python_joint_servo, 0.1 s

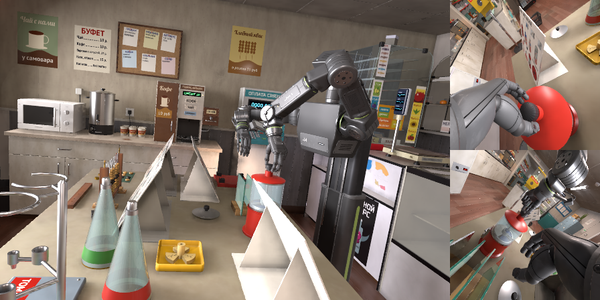R joints 79 59 -85 124 93 -41 -15, 432 -81 273, 8 20 -98, 26 94 21, 30, tips 13 18 104, 18 61 106, 4 60 105, -10 61 102, -23 62 92. L joints 132 19 -139 114 112 -73 162, 438 145 273, 1 -21 -98, 1 -98 21, 44, tips 13 -11 105, 20 -67 105, 6 -68 105, -8 -34 55, -18 -33 50. Torso joints 761. Base. Camera 1070 1095 508, -41 -90 -17, -91 40 11
right.servo_j([1.384, 1.035, -1.478, 2.164, 1.622, -0.718, -0.262])
right.gripper.move(0.030)
right.move_thumb(0.013, 0.018, 0.104)
right.move_index(0.018, 0.061, 0.106)
right.move_middle(0.004, 0.060, 0.105)
right.move_ring(-0.010, 0.061, 0.102)
right.move_little(-0.023, 0.062, 0.092)
left.servo_j([2.305, 0.325, -2.430, 1.998, 1.946, -1.271, 2.822])
left.gripper.move(0.044)
left.move_thumb(0.013, -0.011, 0.105)
left.move_index(0.020, -0.067, 0.105)
left.move_middle(0.006, -0.068, 0.105)
left.move_ring(-0.008, -0.034, 0.055)
left.move_little(-0.018, -0.033, 0.050)
torso.move(0.761)
base.move(0.000, 0.000, 0.000)

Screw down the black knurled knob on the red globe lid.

right.move_thumb(0.013, 0.017, 0.105)
right.move_index(0.017, 0.061, 0.106)
right.move_little(-0.024, 0.062, 0.091)
left.servo_j([2.305, 0.320, -2.432, 1.993, 1.959, -1.275, 2.832])
left.move_index(0.020, -0.068, 0.105)
left.move_middle(0.005, -0.068, 0.105)
left.move_little(-0.018, -0.033, 0.049)
